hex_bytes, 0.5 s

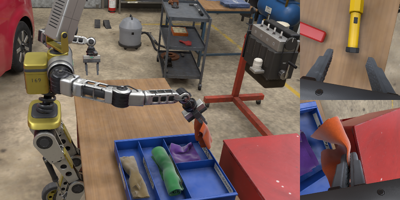R 338 924 1456, 62 77 15, 75 -64 18, 4. L -312 1013 2120, 9 93 -36, -97 1 -23, 60. Base. Camera 1130, 4 49 87, 100 -7 0

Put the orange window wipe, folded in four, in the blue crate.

7E27459477E07F47F5F9D800800800800800800749800800800
